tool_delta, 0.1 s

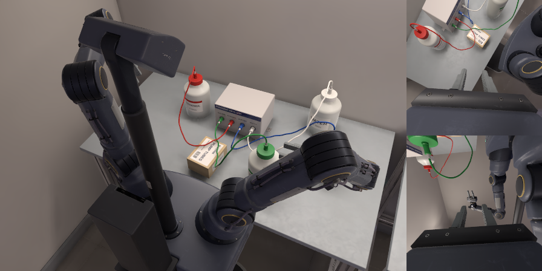R 193 797 659, -89 3 46, -46 1 -89, 36. L -290 721 970, 32 95 -2, -6 0 -100, 36. Base. Camera 1176, -5 73 68, 100 7 0

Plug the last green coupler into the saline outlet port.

R500499500500500500500 L500499500 B471500500
